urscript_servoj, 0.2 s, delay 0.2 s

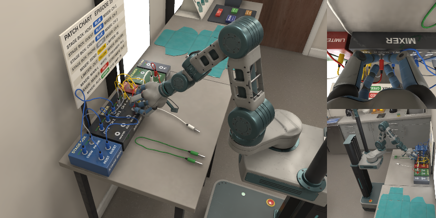R joints -45 68 13 138 -16 -15 -65, 619 36 939, 73 -1 -68, 48 71 51, 25, tips 0 -21 157, 22 0 158, 0 22 157, -22 0 158. Torso joints 589. Base. Camera 215 845 1758, 24 -69 -68, -94 -35 2
servoj([-0.7929, 1.1820, 0.2309, 2.4016, -0.2852, -0.2607, -1.1406])
rq_move(216)
set_thumb([0.000, -0.021, 0.157])
set_index([0.022, 0.000, 0.158])
set_middle([0.000, 0.022, 0.157])
set_ring([-0.022, 0.000, 0.158])
set_torso([0.589])
set_base([0.000, 0.000, 0.0000])

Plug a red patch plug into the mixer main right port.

servoj([-0.7908, 1.1736, 0.1858, 2.3803, -0.2765, -0.1975, -1.1164])
set_thumb([0.000, -0.021, 0.158])
set_middle([0.000, 0.022, 0.158])
